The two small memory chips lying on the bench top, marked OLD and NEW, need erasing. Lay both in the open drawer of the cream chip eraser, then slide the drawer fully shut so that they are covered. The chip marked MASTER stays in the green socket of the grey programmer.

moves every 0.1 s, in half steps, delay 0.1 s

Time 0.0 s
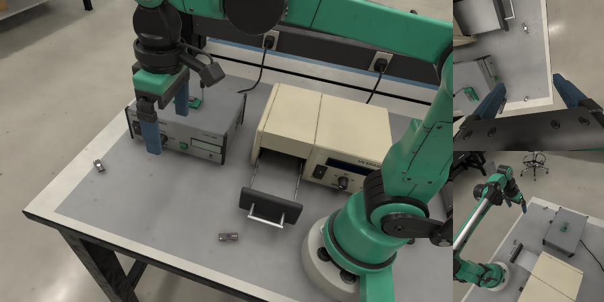C545 R486567326500600500466500406076

hold
R503504497
R507510496499496499493
R514520492499492496500
R522532488497490494494
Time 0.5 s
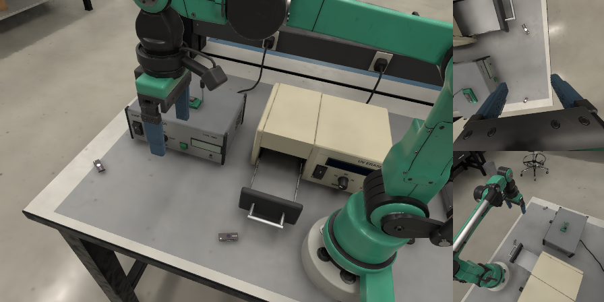C545 R487568325501600500468500405069

R528542483497488494500
R532552481498486491492
R535558482499484490500
R536562480499482490494
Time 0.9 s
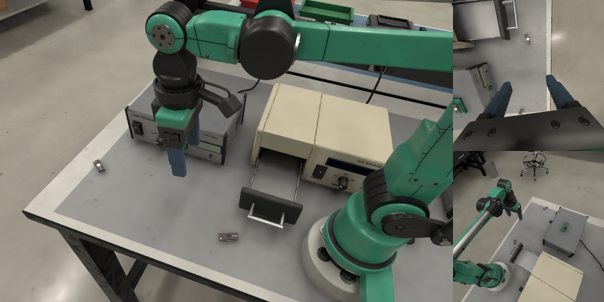C545 R492576322505600499475500403055

R536564480498482491500
R536566483498482491494
R535564484499484490500
R532562484500486492496
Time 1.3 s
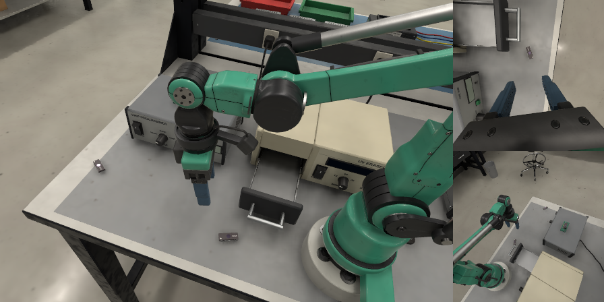C545 R501592318513599499490500401043

R526560487499488493500
R523556492499488493497
R519548494500490494500
R516542494502492496500
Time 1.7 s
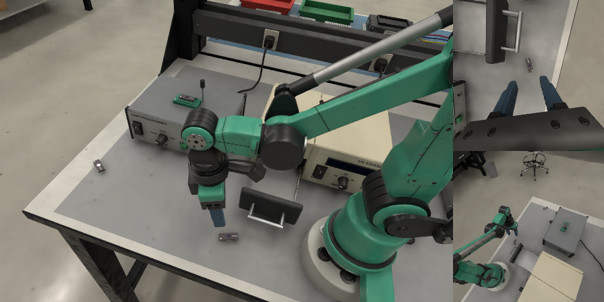C545 R506604315518598500499500400036

R513536496500494497500
R510528499499496499500
R506522500499498499500
R503514500
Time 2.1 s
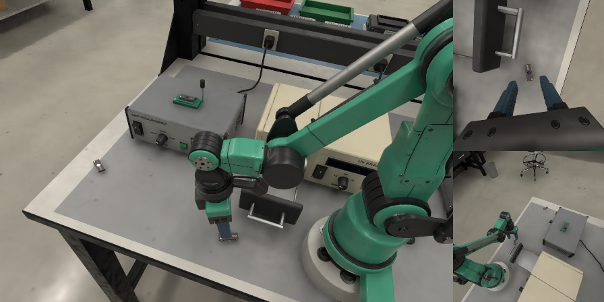C545 R509611315520598501503500400036

R500508500
hold
hold
hold
R500500500501498499500
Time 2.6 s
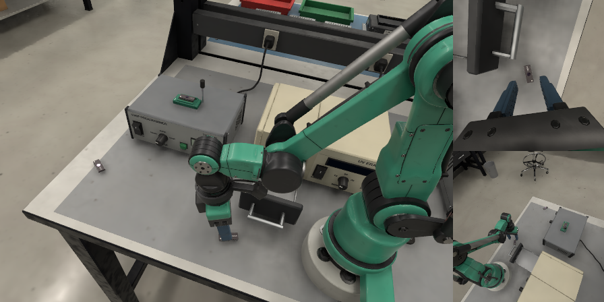C545 R509613315520598501503500400036

R500502500
R500506500
R503508500
R503510500
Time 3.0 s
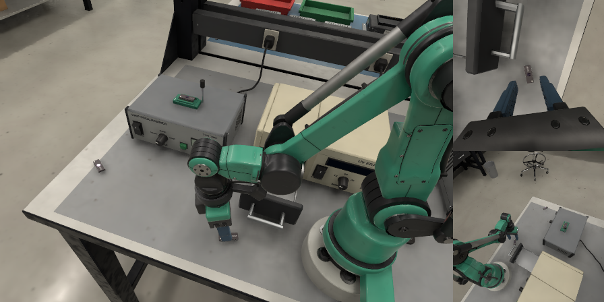C545 R509614315521598502504501400036

R501510499
R501510499500498500500
R503512500
R503512500
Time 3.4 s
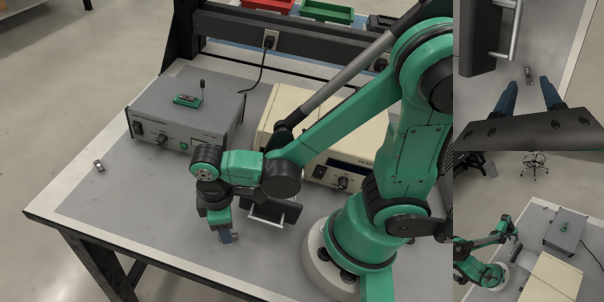C545 R510616315521598502505501400036

R501512501
R503512500
R503512500
R501510499
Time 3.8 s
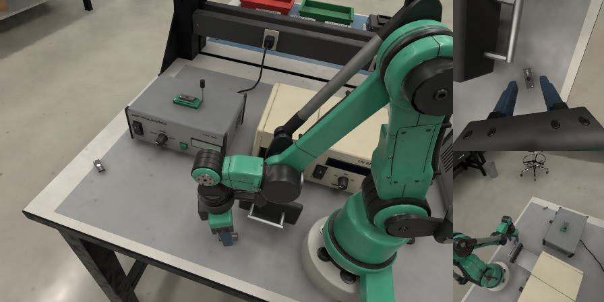C545 R510619315521598502505501400036

R500510500
R503512500
R503512500
R503512500
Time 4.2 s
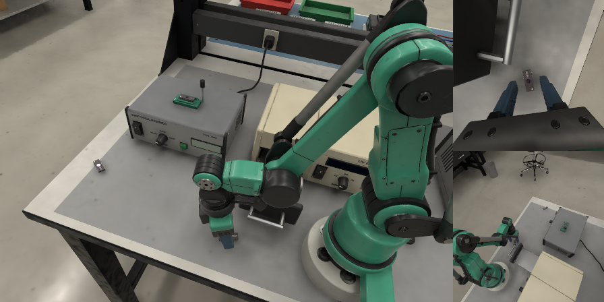C545 R510621315521598502505501400036

R501510501
R501508501
R500506500
R500504500
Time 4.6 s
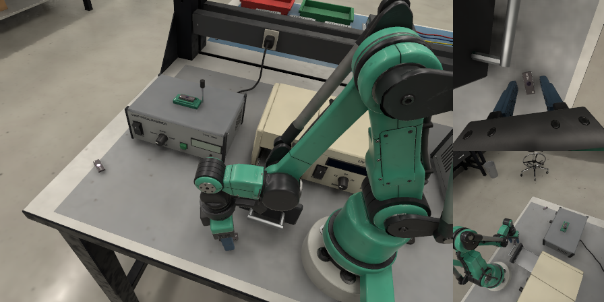C545 R511623315521598502505501400036

hold
hold
R500502500500500500496
hold
R500502497
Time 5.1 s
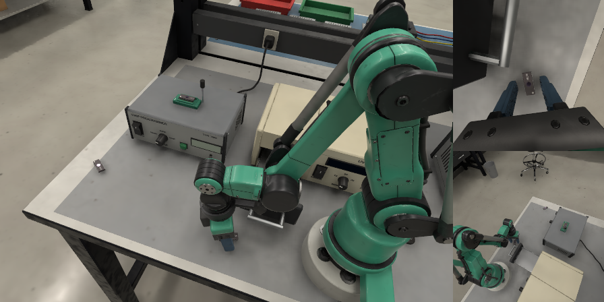C545 R511624315521598502505501400036

hold
R500500500500500500496
hold
R500500500500500500496
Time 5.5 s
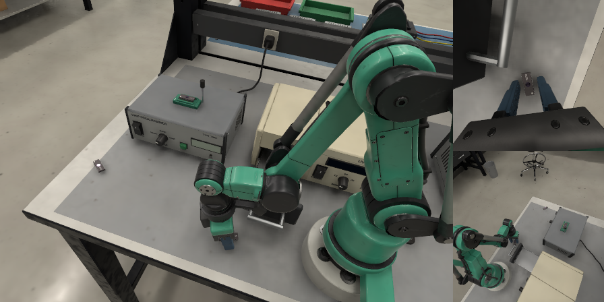C545 R511624315521598502505501400028

R500500500
R500500500500500500496
hold
R500500500500500500496
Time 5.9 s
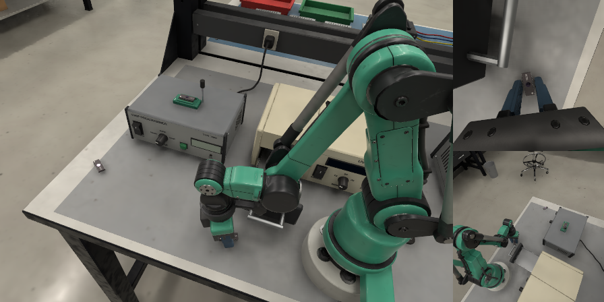C545 R511624315521598502505501400020

hold
R500500500500500500496
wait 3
R500500500500500500496
hold
hold
R500498500
R500494500500502500500
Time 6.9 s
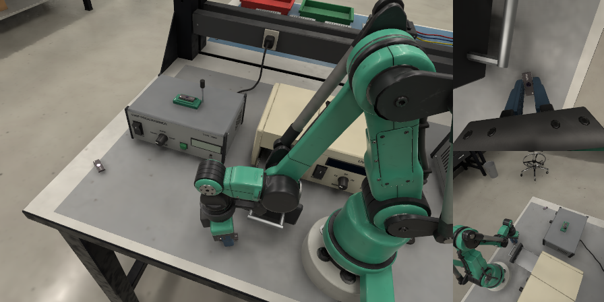C545 R511624315521598502505501400015

R499488501500504500500
R499484501500506500500
R499480501500508500500
R499476501500510500500
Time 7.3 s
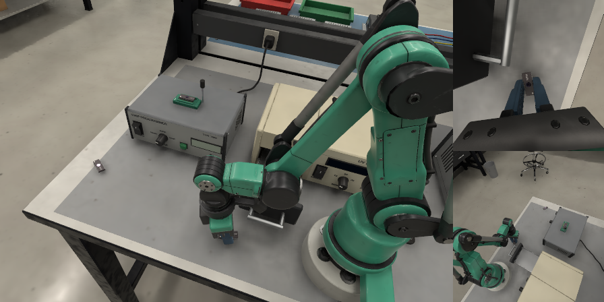C545 R511622315521598501502501400015

R499472501500512500500
R499470501500514500500
R501470501500518500500
R503468503500520500500
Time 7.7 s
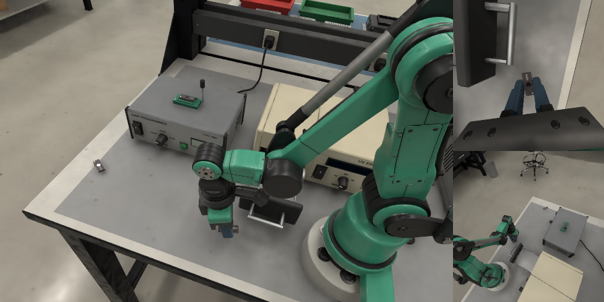C545 R510616315521598500494501400015

R503466503500524500500
R504466504500526500500
R505468506500530500500
R507470507500532500500
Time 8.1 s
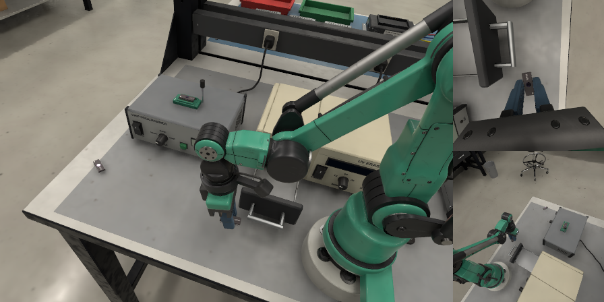C545 R511609316521598496477501403015

R509470510500534500500
R511470512500536500500
R514474512500536500500
R518478513500536500500
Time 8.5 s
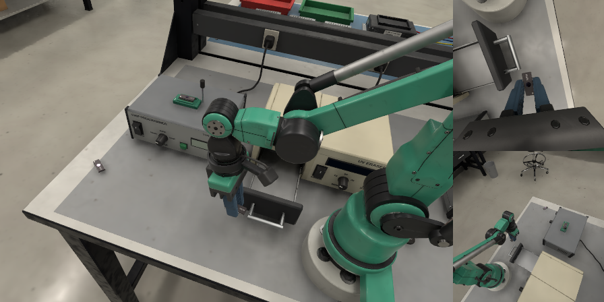C545 R513602318519598491453501412015

R519480515500536500500
R519484518500538500500
R520488519500538500500
R525490521500538500500
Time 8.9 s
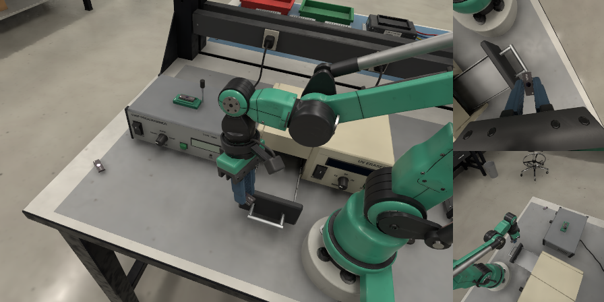C545 R516598321515598486431500427015

R527492521501536499500
R529494522501538499500
R529496522500538500500
R530498521500538500500
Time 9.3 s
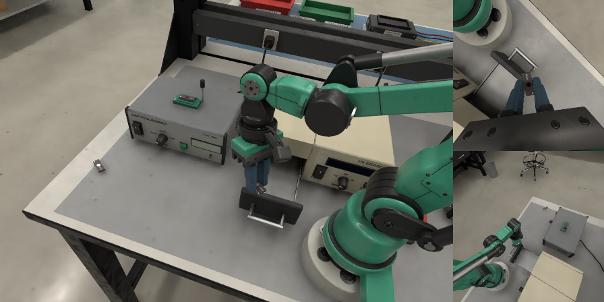C545 R522596325511598483414501449015

R530500521500538500500
R532502523500538500500
R529506522501538499500
R526508519501536499500
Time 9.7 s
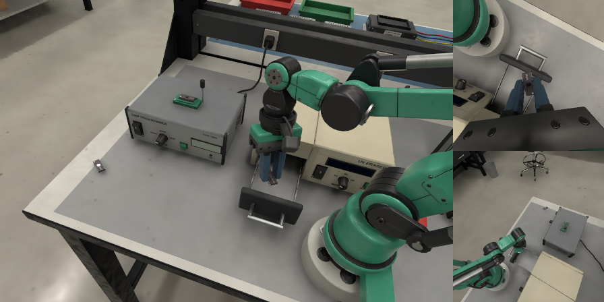C545 R527596329506598480404500473015

R525508518500534500500
R525510518500534500500
R523516517500532500500
R521518514500528500500
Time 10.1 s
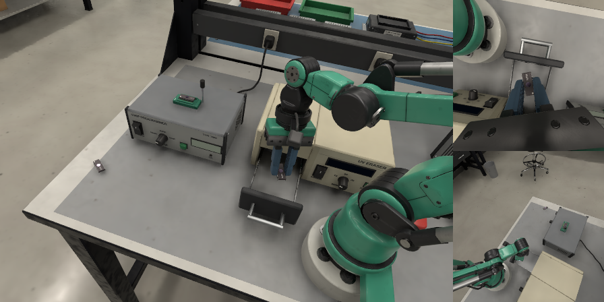C545 R533597334501598479400500499015

R518520511500524500500
R514522509501522499500
R510524507501518499500
R508524506500516500500
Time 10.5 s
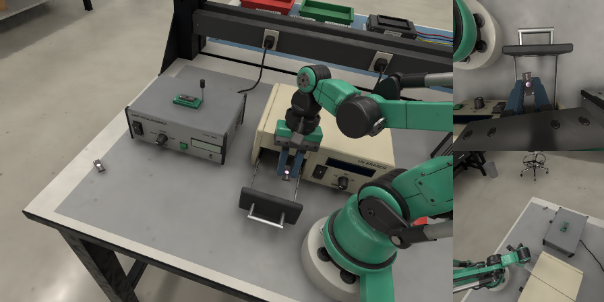C545 R537602337496598480402500521015

R507524505500512500500
R506522503500510500500
R504520502499508499500
R501516501499506499500
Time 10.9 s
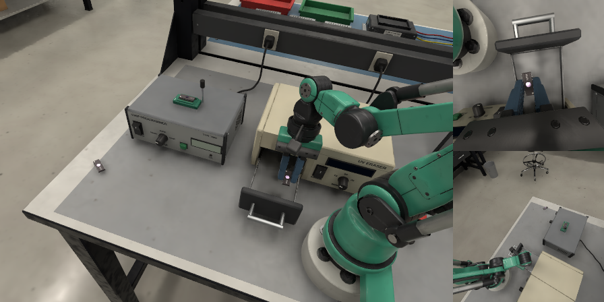C545 R539607338494598480405500530015

R500512500500504500500
R500506500
hold
hold
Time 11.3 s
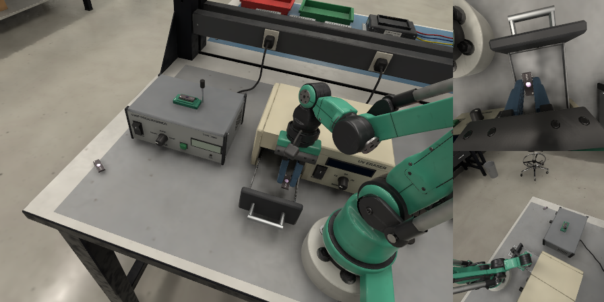C545 R539610338494598480406501534015

R500502500
hold
R500502500
R500504500
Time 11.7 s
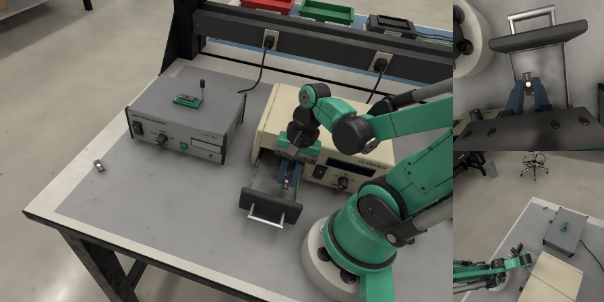C545 R539610338494598480406501533015

R501506499
R500508500
R500510500
R500510500
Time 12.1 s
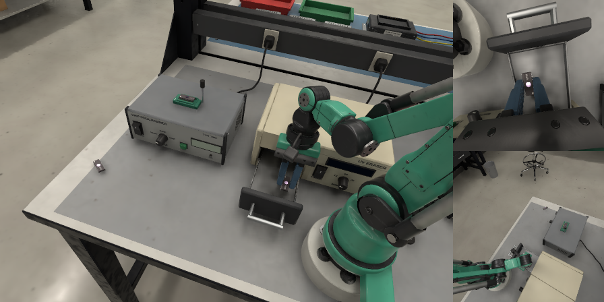C545 R539611338494598480406501533015

R500510500
R500512500
R500512500
R500510500
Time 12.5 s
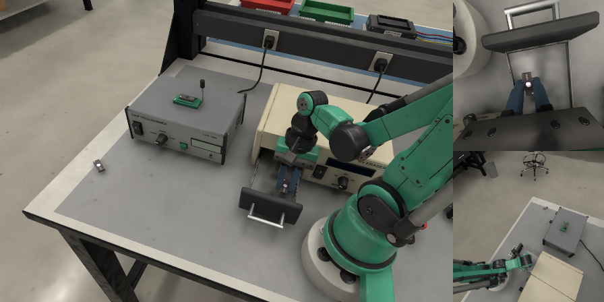C545 R539614338494598480406501533015

R500510500
R500510500
R500508500
hold
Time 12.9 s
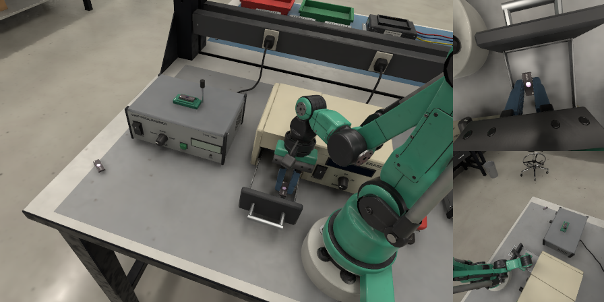C545 R539616338494598480406501533015

R500500500
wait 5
R500500500500502500514
R500500500500502500509
hold
hold
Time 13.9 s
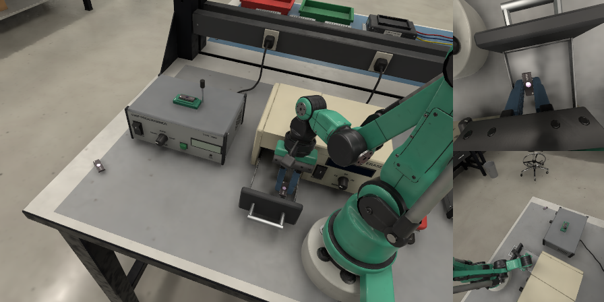C545 R539616338494598480406501534015

hold
hold
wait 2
R500498500
R499494501501498501500
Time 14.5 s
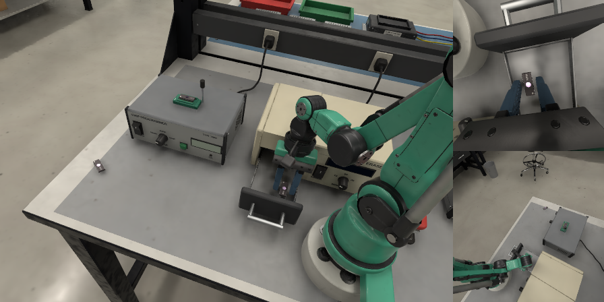C545 R539616338494598480406501534024

R499488501
R500484500500500500500
R500480500
R500476500
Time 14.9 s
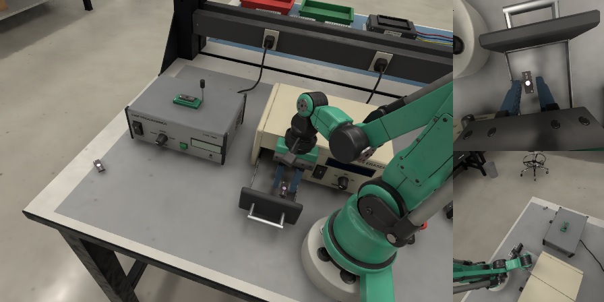C545 R539614338493598481406500534024

R499474499500498500500
R497472500
R496470501501498499500
R493470501503496500500
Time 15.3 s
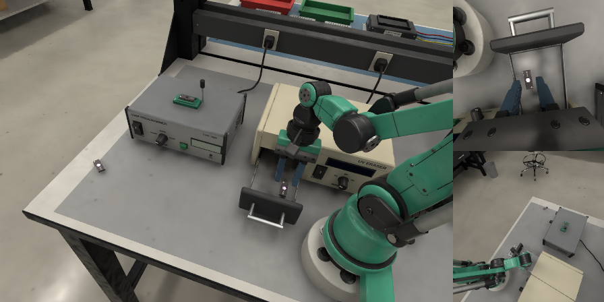C545 R539608338494598480406500533024

R492470500503494500500
R490472501501494499500
R486474502501494499500
R481474504503492500500
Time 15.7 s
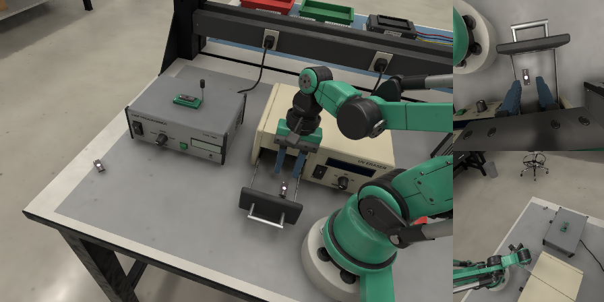C545 R537602338495598482404501530024

R477476505506490500500
R473480503506488500503
R467484503507486499500
R460484504507484499500
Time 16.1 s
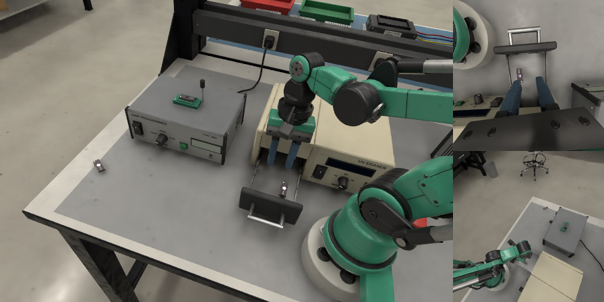C545 R532597339496599485403500523024

R455486504507482499500
R447488505510482499505
R442490508510480499500
R435492509511478500500
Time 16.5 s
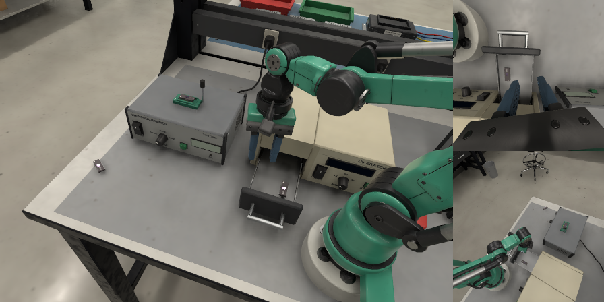C545 R523594340499600491401500510029

R426496508513478502500
R423498508514476501503
R416500509514474501500
R409504510515474502500
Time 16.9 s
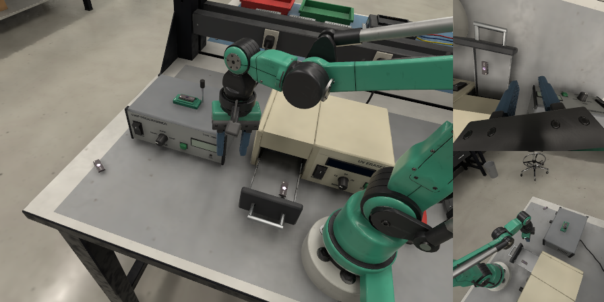C545 R508593341500600500400500493032

R402508512515474505500
R400508513515474505500
R398510513515474505500
R396514514515474505503
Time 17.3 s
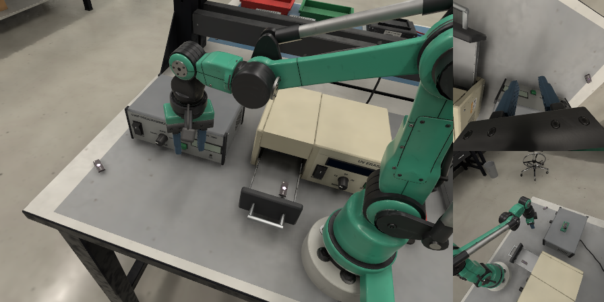C545 R488594343497599511403500475032

R402518514514476506500
R407520515512478508500
R412524516512480508500
R417526516511482506500
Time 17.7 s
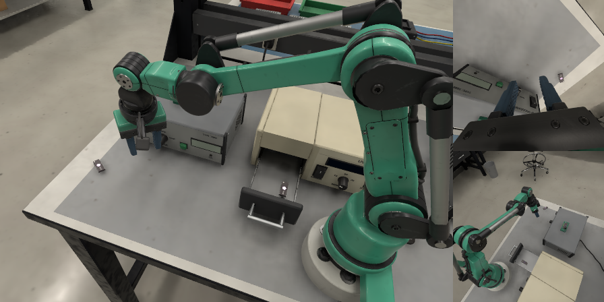C545 R467598346491598520409500458035

R426526517508484506500
R434528517508486506500
R444530516507490505500
R454530515504492504500
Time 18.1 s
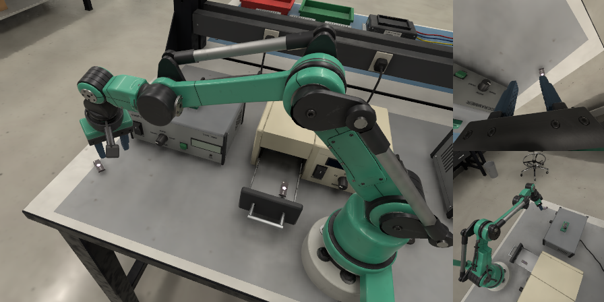C545 R450603349484596525415500447035

R461528514504492504500
R468526513504494504500
R475522512503496503500
R481518509
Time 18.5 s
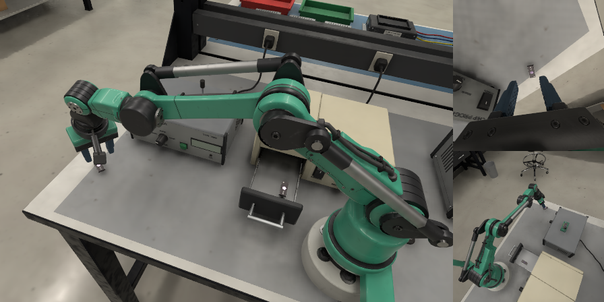C545 R442610352481594527418500443035

R488514505501498501500
R493508504
R497504503
hold
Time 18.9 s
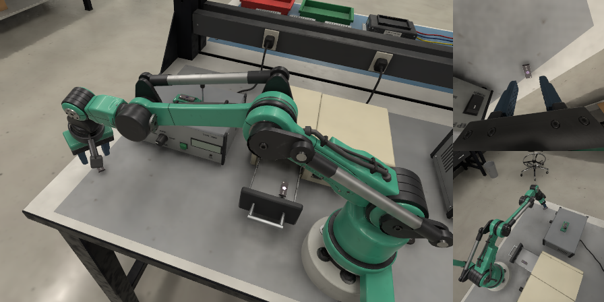C545 R439613354479594528419499441035

hold
hold
R500502500
R500504500500500497500
R499506501
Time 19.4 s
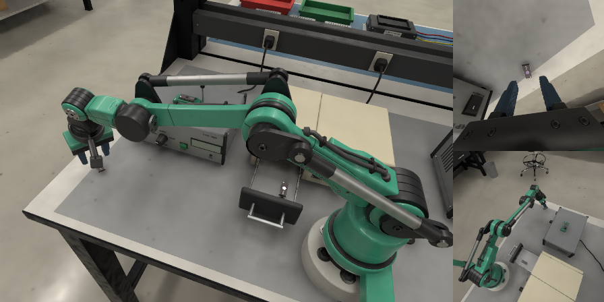C545 R439613354479594528419499441035

R499508501
R497510503
R498512504
R498510504
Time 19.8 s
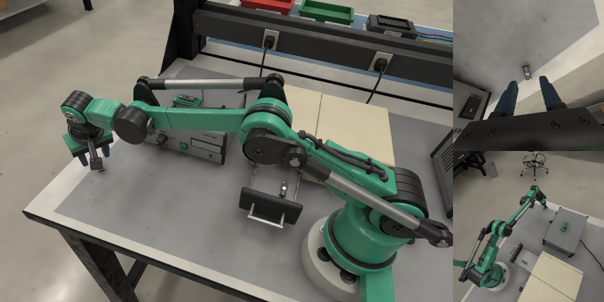C545 R438615354480594528419500441035

R498510504
R499512501
R499512501
R498512504
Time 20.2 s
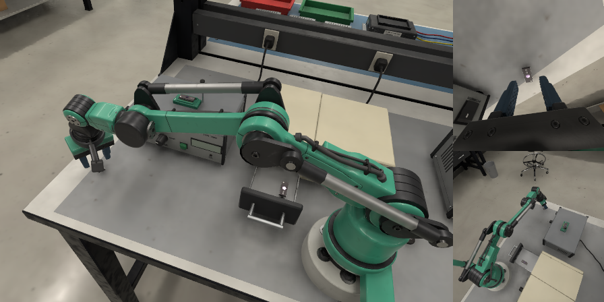C545 R438617355480594528419500441035

R498510504
R498510504
R498512504
R498512504
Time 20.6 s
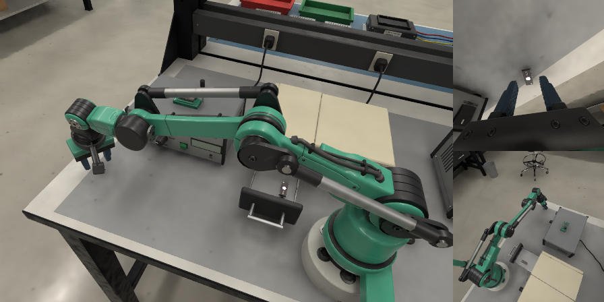C545 R438620356480594528419500441035

R497510503
R497510503
R499512501
R499512501
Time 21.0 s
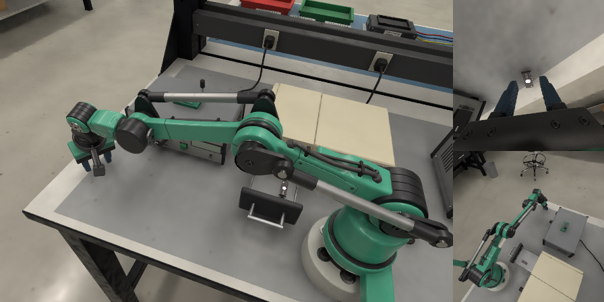C545 R437622356480594528419500441035

R497510503
R498506504
R500504503
R500504500
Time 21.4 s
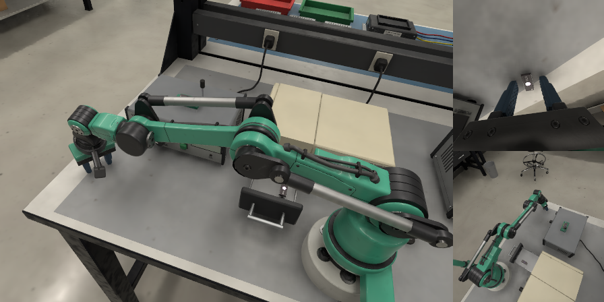C545 R437624357480594528419500441035

hold
R500500500
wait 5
R500500500500500500496
hold
hold
hold
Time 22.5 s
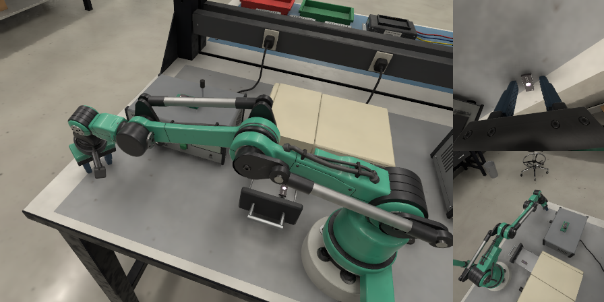C545 R437624357480594528419500441033

R499500499500500500496
hold
R500500500500500500496
hold
